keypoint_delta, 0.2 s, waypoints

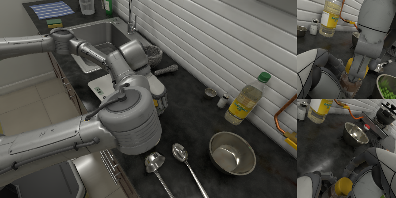R 77 563 480, 0 100 0, 80 0 -60, 35, tips 14 25 133, 25 76 135, 7 78 135, -12 76 131. L 76 625 477, 4 59 -81, -100 0 -5, 36, tips 14 -23 134, 25 -74 135, 6 -77 135, -12 -73 131. Camera 666, 7 75 66, 100 -9 0

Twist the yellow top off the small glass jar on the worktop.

R500500500509500475488500525t509556469i496464486m499479493r500496500 L501500500514501501483501499t500495499i500502500m500503500r500500500
